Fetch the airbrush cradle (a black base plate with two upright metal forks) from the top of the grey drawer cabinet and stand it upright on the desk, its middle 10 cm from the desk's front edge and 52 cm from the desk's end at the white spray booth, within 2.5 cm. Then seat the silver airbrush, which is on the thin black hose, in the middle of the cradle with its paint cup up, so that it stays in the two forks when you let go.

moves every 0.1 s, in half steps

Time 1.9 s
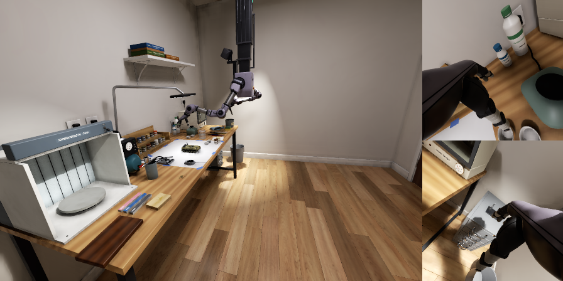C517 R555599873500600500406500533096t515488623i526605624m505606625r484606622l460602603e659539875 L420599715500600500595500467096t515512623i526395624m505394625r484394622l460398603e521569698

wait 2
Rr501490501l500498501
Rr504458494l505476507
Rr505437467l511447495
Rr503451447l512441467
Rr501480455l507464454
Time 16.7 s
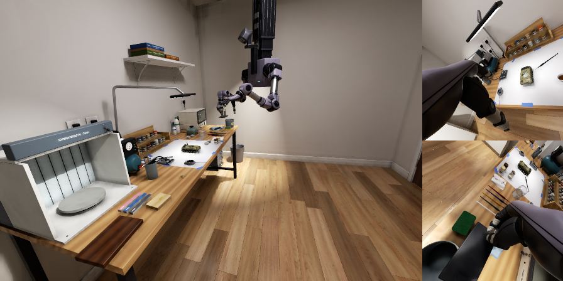C517 R529579772510595529468531410003t515540623i521558625m505559625r488543556l472540550e595543827 L528547586474596487594528519096t515512623i526395624m505394625r484394622l460398603e626547630

B518575501
B518575501
B518575501
B518574500
B517571500
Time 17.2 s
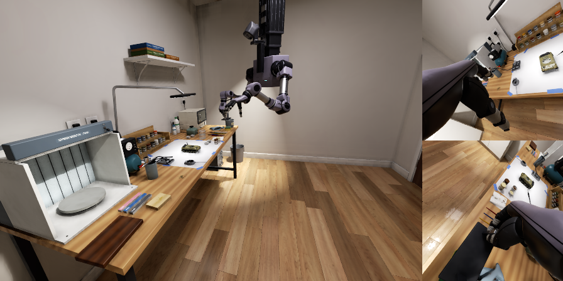C517 R534579733510595529468531410003t515540623i521558625m505559625r488543556l472540550e600543788 L533547547474596487594528519096t515512623i526395624m505394625r484394622l460398603e632547591

B517569501
B516565501
B515562501
B514558501
B513555501
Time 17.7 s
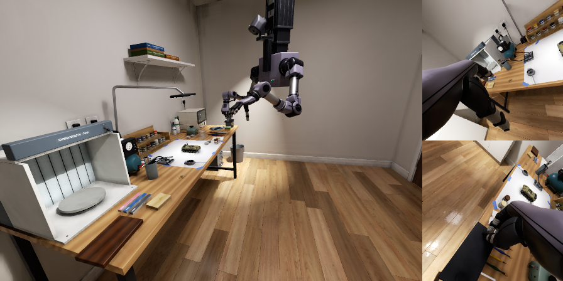C517 R538579700510595529469531410003t515540624i521558625m505558625r488543556l472540550e604543754 L538547514474596487594528520096t515512623i526395624m505394625r484394622l460398603e637547557

B512550500
B511544500
B510540500
B508534501
B506528501
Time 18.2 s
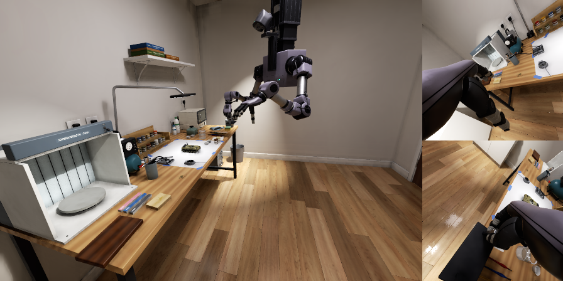C517 R541579678510595529469531410003t515540624i521558625m505558625r488543556l472540550e607543731 L541547492474596486594528520096t515512623i526395624m505394625r484394622l460398603e640547534

B505522500
B504515500
Rt507536480i498479490m500479487 B502509500
B501504500
B502503500
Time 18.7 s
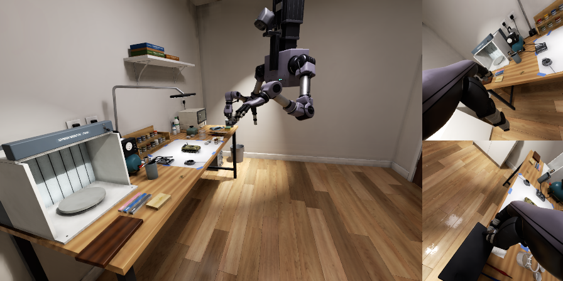C517 R542579673510595530469531410003t515540624i521558625m505558625r488543556l472540550e608543724 L542547486474596487594528520096t515512623i526395624m505394625r484394622l460398603e641547527

B506506500
L498498498 B510510500
B514514500
B518518501
B522522501
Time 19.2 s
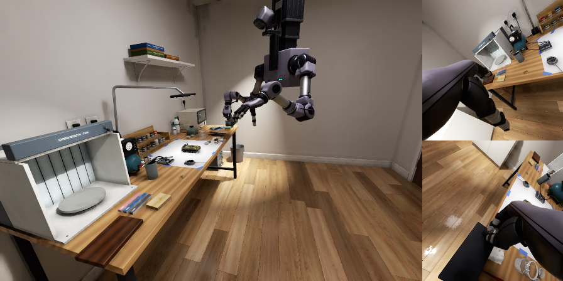C517 R538579665510595530469531410003t515540624i521558624m505558625r488543556l472540550e605543717 L538547478474596486594528520096t515512623i526395624m505394625r484394622l460398603e638547520

B526526500
B529529500
B532532500
B535535501
B538538501
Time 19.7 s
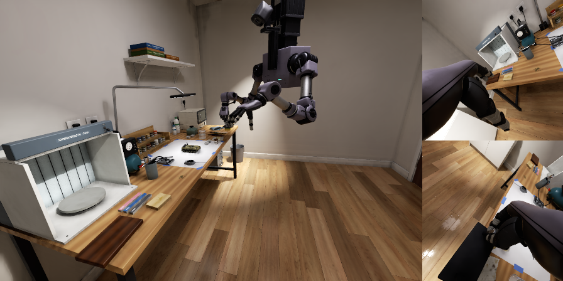C517 R529579643510595529469531410003t515540624i521558624m505558625r488543556l472540550e596543697 L529547457474596486594528520096t515512623i526395624m505394625r484394622l460398603e629547500

B541541501
B544544501
B547547501
B548547501
B550550500
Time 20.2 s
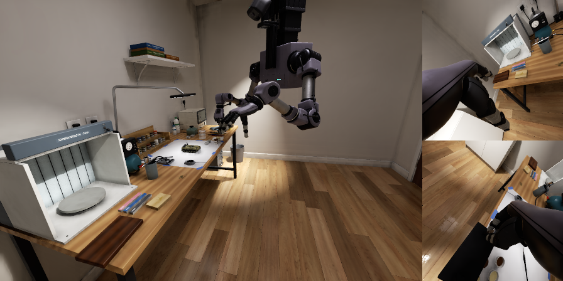C517 R515579613510595530469531410003t515540624i521558624m505558625r488543556l472540550e583543667 L517547427474596486594528520096t515512623i526395624m505394625r484394622l460398603e617547471

Rt506536480m500480489 B551551500
B553553501
B554554501
B556556501
B555556501
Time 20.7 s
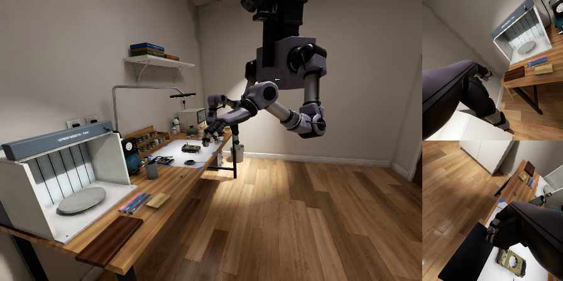C517 R500579577510595530470531410003t515540624i521558624m505558625r488543556l472540550e567543632 L501547390474596486594528521096t515512623i526395624m505394625r484394622l460398603e602547436

B556556501
B556556501
B556555501
B556556501
B554554501
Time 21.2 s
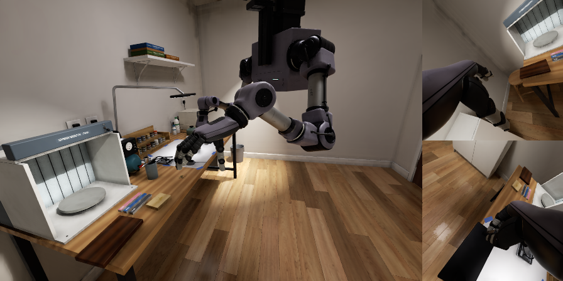C517 R484579539509595529470531410003t515540624i521558624m505558625r488543556l472540550e551543595 L486547353474596486594528521096t515512623i526395624m505394625r484394622l460398603e586547398

B553554501
B552552501
B551550501
B549548501
B547547500
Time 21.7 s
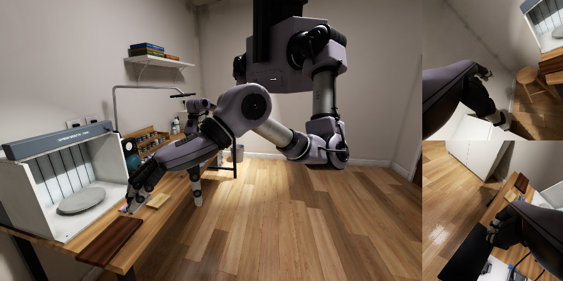C517 R469579505509595530470531410003t515540624i521558624m505558625r488543556l472540550e536543560 L472547319474596486594528521096t515512623i526395624m505394625r484394622l460398603e572547364

B544544500
B541541501
B539539501
B536536501
B533533500
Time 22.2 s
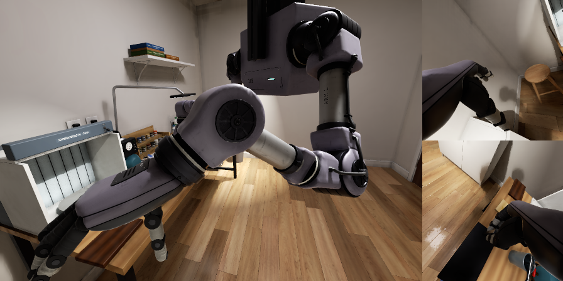C517 R458579478509595530470531410003t515540624i521558624m505558625r488543556l472540550e524543533 L461547292474596486594528521096t515512623i526395624m505394625r484394622l460398603e560547337

B529530500
B526526500
B522522501
B518518501
B514514500
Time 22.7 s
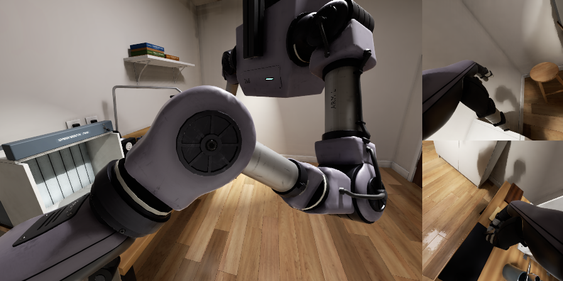C517 R452579463509595530471531410003t515540624i521558624m505558625r488543556l472540550e517543516 L455547277474596486593528522096t515512623i526395624m505394625r484394622l460398603e554547320

B511511500
B507507500
hold
hold
hold
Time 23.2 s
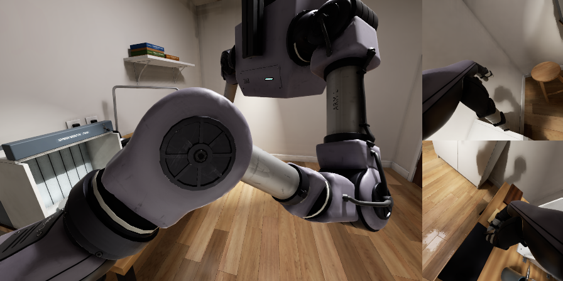C517 R451579460509595530471531410003t515540624i521558624m505558625r488543556l472540550e516543512 L454547274475596486594528522096t515512623i526395624m505394625r484394622l460398603e552547316

hold
Rt505536480m500481489
hold
hold
R493508504
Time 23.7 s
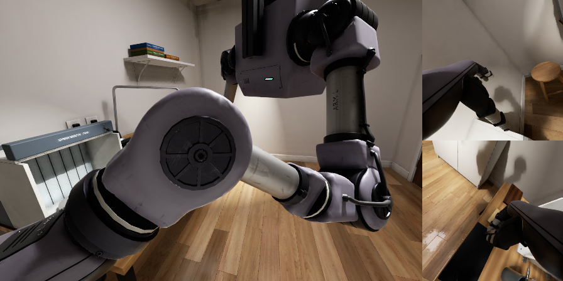C517 R450579460509595530471531410003t515540624i521558624m505558625r488543556l472540550e516543512 L454547274474596486594528522096t515512623i526395624m505394625r484394622l460398603e552547316

R484520510
R472540519502498498500
R461556527
R454572533502496498500
R452578534
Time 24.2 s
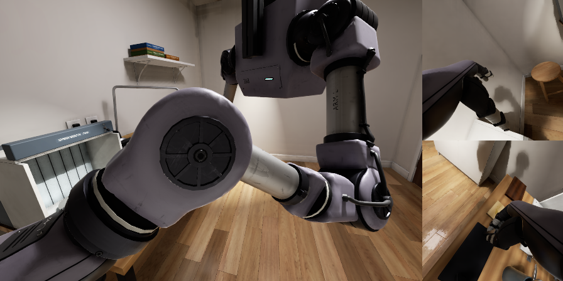C517 R442593466511595530473532409003t514540624i521558624m505558625r488543556l472540550e514545510 L454547274475596486594528522096t515512623i526395624m505394625r484394622l460398603e552547316

R453578529502498500500
R462572523502498500500
R477564516
R488558509
R497542503
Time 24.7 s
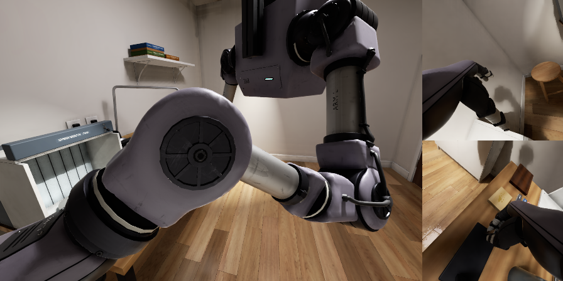C517 R435611471511595530474532409003t514540624i521558624m505558625r488543556l472540550e510549501 L454547274475596486594528522096t515512623i526395624m505394625r484394622l460398603e552547316

R498526498
R500516500
R498512500
hold
R498502500t504528486i499485493m500485492
Rt501510496i500495498m500495498
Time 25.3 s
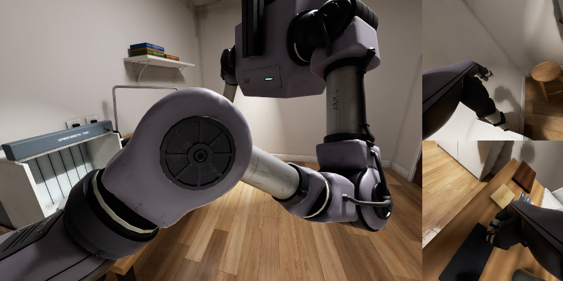C517 R435615471510595530474532409003t514539624i521557624m505558624r488543556l472540550e511551498 L454547274474596486593528522096t515512623i526395624m505394625r484394622l460398603e552547316

Rt500500499i500501500m500501500
Rt500500499
Rt500501500i500501500m500501500
Rt500501500i500501500m500501500
Rt500498500i500503500m500503500
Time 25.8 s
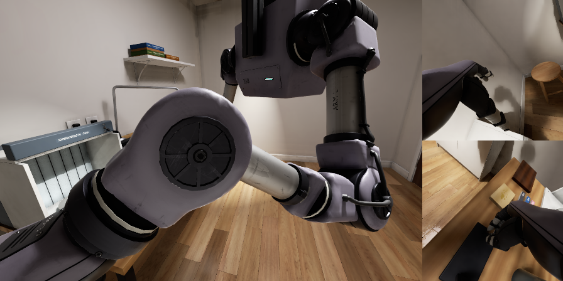C517 R435615471511595531474532409008t514537624i522560624m505560625r488543556l472540550e511551498 L454547274474596486594528522096t515512623i526395624m505394625r484394622l460398603e552547316

Rt500491500i501508500m500508500r500499503l500499502
Rt500487500i501512500m500511500r500498506l501498505
Rt500488501i501511501m500510501r500497507l501498506
Ri501506501m500505501r500499505l500498505
Ri500501500m500501500r500500504l500499504
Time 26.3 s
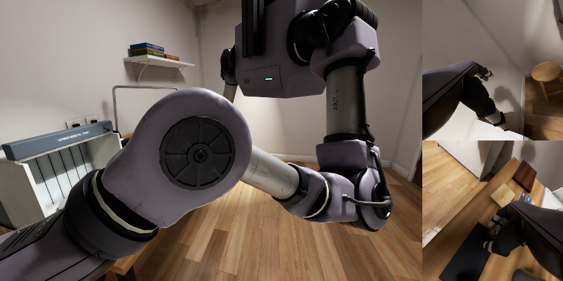C517 R435615471511595531474532409035t514523625i523573625m505572625r489540564l473537557e511551498 L454547274474596486593528522096t515512623i526395624m505394625r484394622l460398603e552547316

Ri500499500
Rt501500500i500498500r500500502
hold
hold
R500484500
R500466500
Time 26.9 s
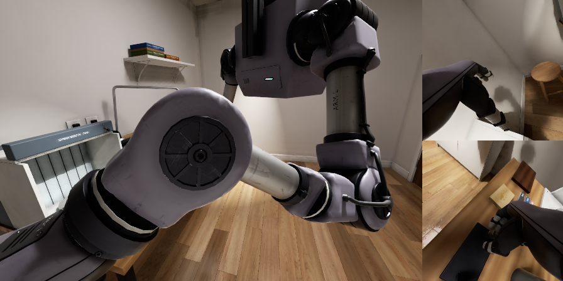C517 R435613471510595531474532409034t515522625i523571625m505571625r489540566l473537559e511551498 L454547274474596486594528522096t515512623i526395624m505394625r484394622l460398603e552547316

R500440502
R498424502500502500500t500503499i500499500m500499500
R492424510498512502500t500502499
R483442516497524505500t500509498i500497499m500497499r500500499
R478462521495532505500t499500500i500499500m500499500r500499500
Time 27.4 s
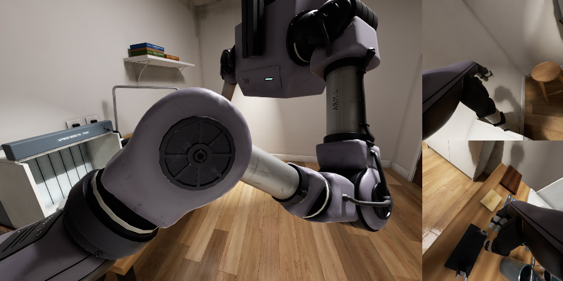C517 R433597473511595529463531412026t515528623i522569625m505569624r489540566l473537559e509544510 L454547274474596486594528522096t515512623i526395624m505394625r484394622l460398603e552547316

R474478522495536507500t500498500r500500501
R472486523495536507500t501509498i500495499m500495499r500500499l500500499
R473488525495538507500t500499501i500500501m500500501r500501500l500500501
R473486525495538507500t500501500i500499500m500499500l500500501
R473486525496538509500t501509498i500494499m500495499r500500498l500501499
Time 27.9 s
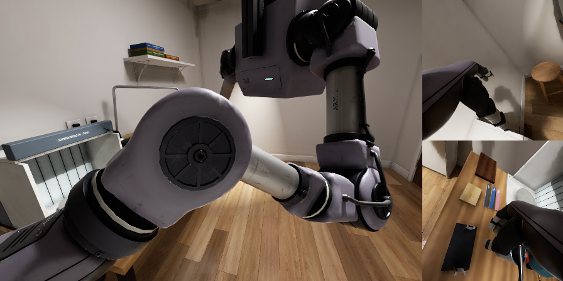C517 R426593479513597520435524428024t515529624i522567625m505568625r489540566l473537560e508536519 L454547274474596486593528522096t515512623i526395624m505394625r484394622l460398603e552547316

R475486524498538509500t500498500i500499500m500499500r500499500l500501500
R475488524498536509500m500501501r500500501
R475486524496538509500t499493502l500500501
R475486524495538507500
R473486525495538507500
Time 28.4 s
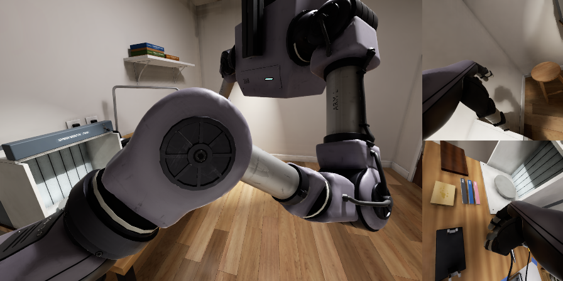C517 R420589485513598513413517453025t515527624i522567625m505567625r489540566l473538560e508532524 L454547274474596486593528522096t515512623i526395624m505394625r484394622l460398603e552547316

R472488523498536509500
R474488522498536509500
R477486524496538509500
R475486524495538507500
R475488524497538507500
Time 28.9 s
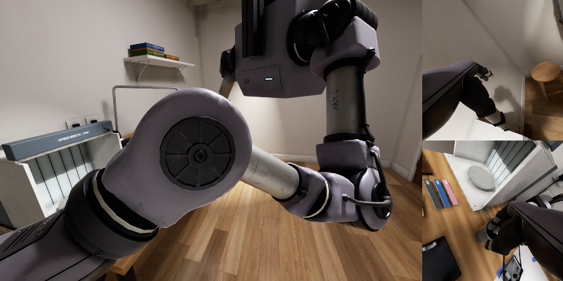C517 R413586491509599506402510484025t515527625i522567625m505567625r489540566l473538560e508530525 L454547274474596486593528522096t515512623i526395624m505394625r484394622l460398603e552547316

R474488522498538509500
R474486522498538509500
R475486524498536509500
R475486524497536507500
R478488521497534507500
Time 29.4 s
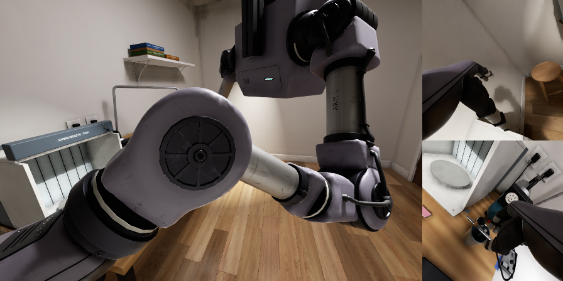C517 R406583497503600501401503517025t515527625i522567625m505567625r489540566l473538560e506532523 L454547274474596486593528522096t515512623i526395624m505394625r484394622l460398603e552547316

R478488519497532507500
R483492514497524505500
R488494511499516504500
R495498505500508502500
hold
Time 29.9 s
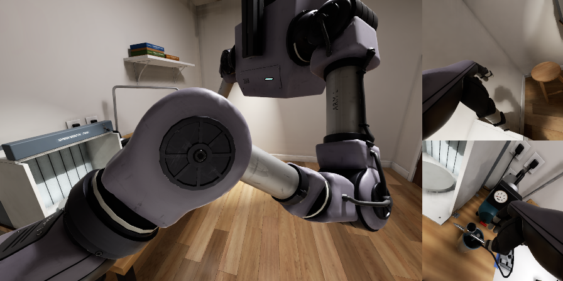C517 R403581499500600500405500532025t515527625i522567625m505567625r489540566l473538560e504534520 L454547274474596486593528522096t515512623i526395624m505394625r484394622l460398603e552547316

hold
hold
R496514501
R490530502
R486548501
R486558503
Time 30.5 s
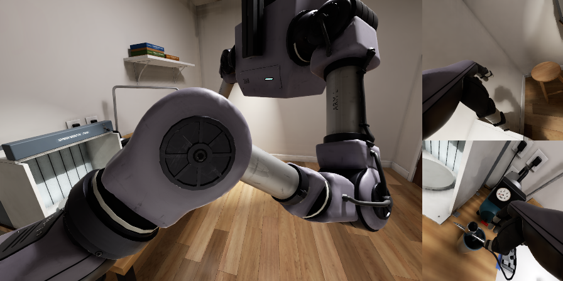C517 R401586500500600500405500532025t515527625i522567625m505567625r489540566l473538560e504538515 L454547274474596486593528522096t515512623i526395624m505394625r484394622l460398603e552547316

R490562502
R496558501
R498548500
R500538500
R500522500
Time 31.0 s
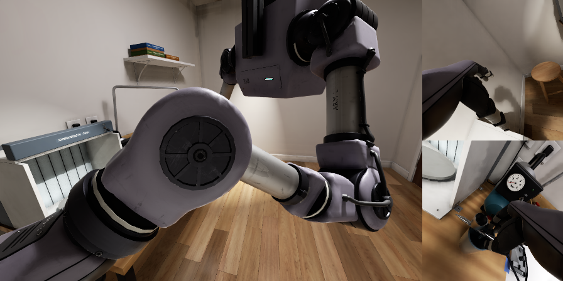C517 R400600500500600500405500532025t515527625i522567625m505567625r489540566l473538560e504545507 L454547274474596486593528522096t515512623i526395624m505394625r484394622l460398603e552547316

hold
hold
hold
Rt500505500i500497500m500498501
Rt500507500i500495500m500496501
Ri500495500m500496500
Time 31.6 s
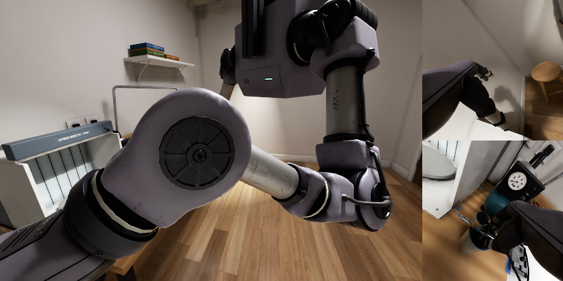C517 R399600500500600500405500532019t515531625i522564625m505565625r489540566l473538560e504545506 L454547274474596486593528522096t515512623i526395624m505394625r484394622l460398603e552547316

Rt500505500i500495500m500495500
Rt500505500i500495500m500495500
Rt500505500i500495500m500496500
Rt500501500i499494500m500495500
R500500500t501509497i500496498m500496498r500500499
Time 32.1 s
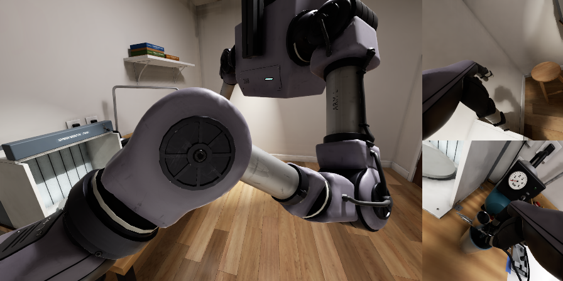C517 R400601500500600500405500532009t515535625i521558626m505558626r489540566l473538560e504545506 L454547274474596486593528522096t515512623i526395624m505394625r484394622l460398603e552547316

Rt503526489i499489495m500490494r500500497l500500498
Rt506540478i499482491m500484490
Rt506541476i498479490m500482489r500500497l500500497
Rt506539477m500481489r500500497
Ri498478490r500500497l500500498
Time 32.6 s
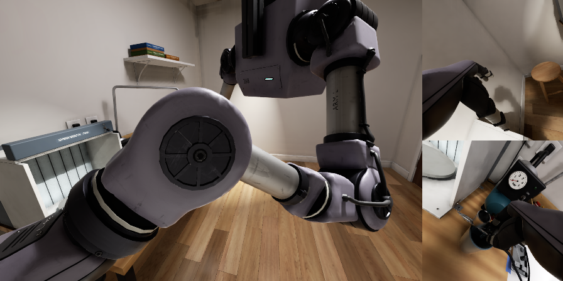C517 R400601500500600500405500532005t514538624i521558625m505558625r489540562l473538556e504545506 L454547274474596486593528522096t515512623i526395624m505394625r484394622l460398603e552547316

Rr500500497l500500498
R500490500t507538478r500501497l500500498
R500476500
R500456500r500501497l500501498
R500438500
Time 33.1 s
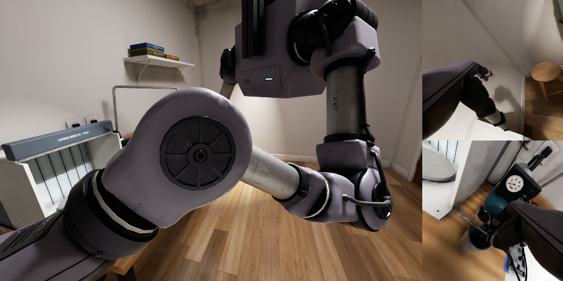C517 R400596500500600500405500532005t514538624i521558625m505558625r488542558l473538554e504543509 L454547274474596486594528522096t515512623i526395624m505394625r484394622l460398603e552547316

R514434497500500498500
R539444489497500495500r500501499l500501498
R567466478496498491500
R591488469495498487500
R605502466492498483500
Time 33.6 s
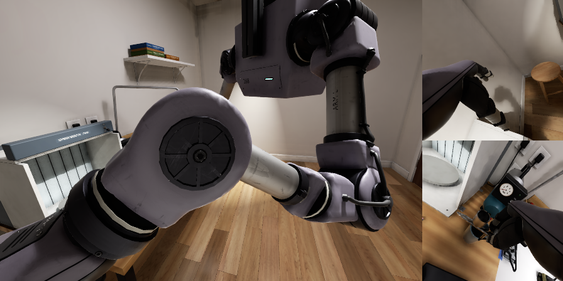C517 R412585496505600498405505531005t514538624i521558625m505558625r488543556l472540551e509535521 L454547274474596486594528522096t515512623i526395624m505394625r484394622l460398603e552547316

R609512465492498481500
R598520469491496479500
R580534471491496479500
R563546477491498479500
R551556482491498479500
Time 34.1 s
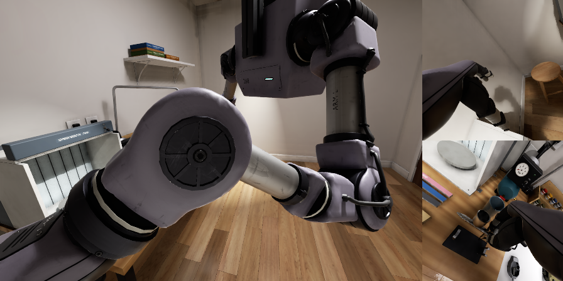C517 R435591488521598492407522528005t514538624i521558625m505558625r488543556l472540551e520532526 L454547274474596486594528522096t515512623i526395624m505394625r484394622l460398603e552547316

R538556487492498481500
R525546492493498485500
R513530495495498489500
R507514496
hold
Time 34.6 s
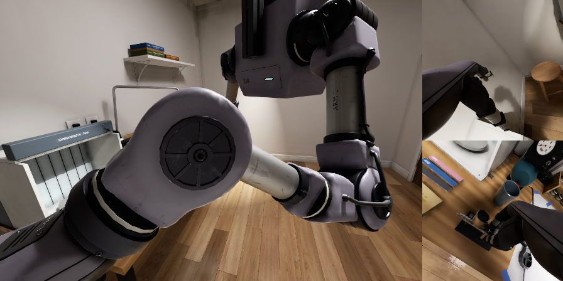C517 R442601486532594487410534525005t514538624i521558625m505558625r488543556l472540551e523537520 L454547274474596486593528522096t515512623i526395624m505394625r484394622l460398603e552547316

hold
hold
R497502505500504500500
R495506507498506502500
R493510506
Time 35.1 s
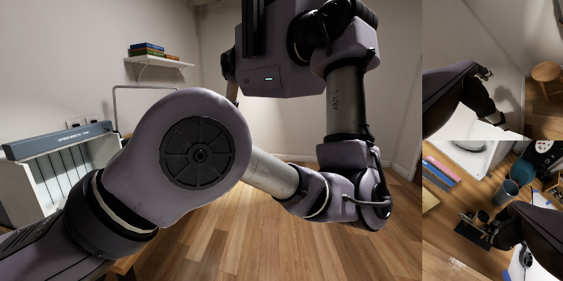C517 R441602487531594486410534527005t514538624i521558625m505558625r488543556l472540551e523537521 L454547274474596486593528522096t515512623i526395624m505394625r484394622l460398603e552547316

R493514504500502500500
R490512500
R490508502
R491504504
R493504504500500502500
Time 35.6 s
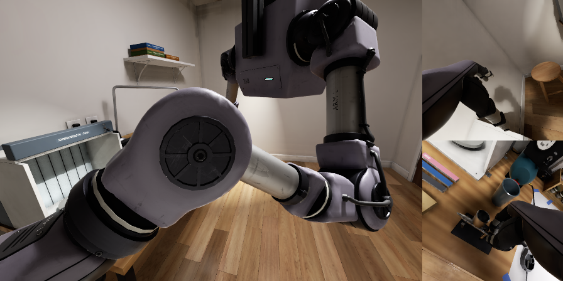C517 R439604487531594486410534528005t514538624i521558625m505558625r488543556l472540551e522539518 L454547274474596486594528522096t515512623i526395624m505394625r484394622l460398603e552547316

R496504501502500508500
R500502500506500515500
R504502499506502519500
R506504499507502521500
R505504497507500521500
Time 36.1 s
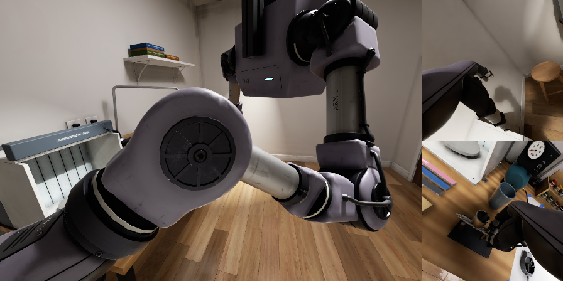C517 R439605487517598491406519530005t514538624i521558625m505558625r488543556l472540551e528541516 L454547274474596486593528522096t515512623i526395624m505394625r484394622l460398603e552547316

R505504497507500521500
R503504497507500523500
R506506499507500521500
R506508499504500518500
R504508499503500512500t508538479i498477489
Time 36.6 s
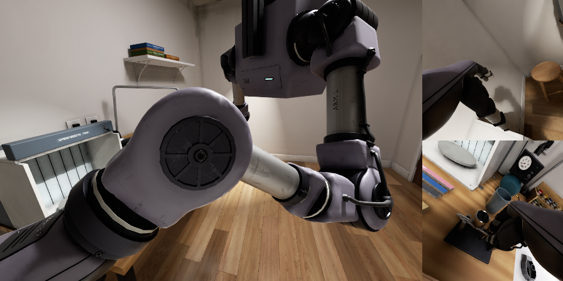C517 R439607487501600496405502530005t514538624i521558625m505558625r488543556l472540551e538544511 L454547274474596486593528522096t515512623i526395624m505394625r484394622l460398603e552547316

R502512500502500508500
R502516500
R502512500
hold
hold
R502502500t505530485i499482492m500485492
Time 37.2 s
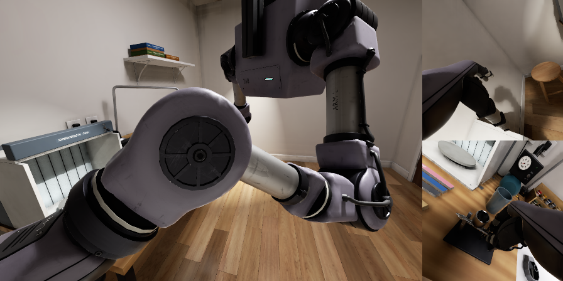C517 R440609487498600497404499530005t515538624i521558625m505558625r488543556l472540551e540545509 L454547274474596486593528522096t515512623i526395624m505394625r484394622l460398603e552547316

Rt502511497i499494498m500495498
Rt500499500i500501500m500501500
hold
Ri500501500
R500500500t500500499m500500499
Rt500498500i500502500m500502500
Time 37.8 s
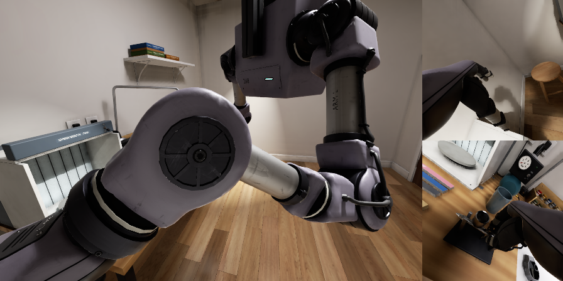C517 R440609487498600497405499530010t514536624i522560626m505560625r488543556l472540551e540545509 L454547274474596486593528522096t515512623i526395624m505394625r484394622l460398603e552547316

Rt500492500i501506500m500507500r500499503l500499502
Rt501489500i501510499m500511500r500499505l500499504
Rt501490500r500499505l500499504
Ri500504500m500504500r500499506l500499505
Rr500499505l500499504
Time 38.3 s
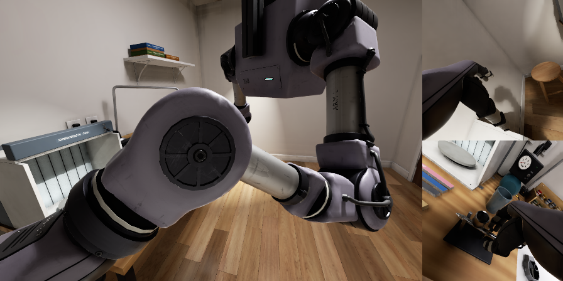C517 R440609487498600497405499530032t515524624i523570625m505571625r489541562l473538556e540545509 L454547274474596486593528522096t515512623i526395624m505394625r484394622l460398603e552547316

R500498500r500499504l500499503
R500484500l500500502
R500468500l500500501
R502448500
R506432499
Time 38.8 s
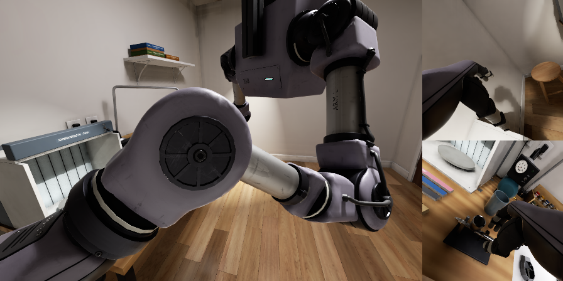C517 R440603487498600497405499530032t515523624i523570625m505571625r489540566l473538559e539542513 L454547274474596486593528522096t515512623i526395624m505394625r484394622l460398603e552547316

R515422494
R527418492
R542420486
R549424482
R542444484500500498500
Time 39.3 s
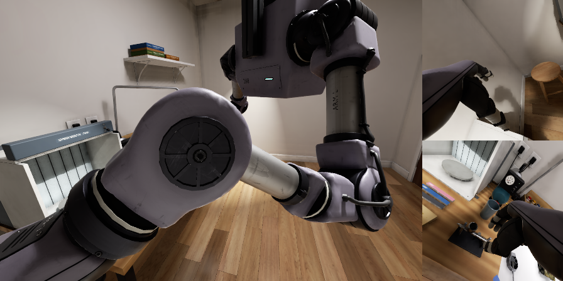C517 R448583484498600497405499530032t515523624i523570625m505571625r489540566l473538559e539529527 L454547274474596486594528522096t515512623i526395624m505394625r484394622l460398603e552547316

R528462489
R513480495
hold
hold
hold
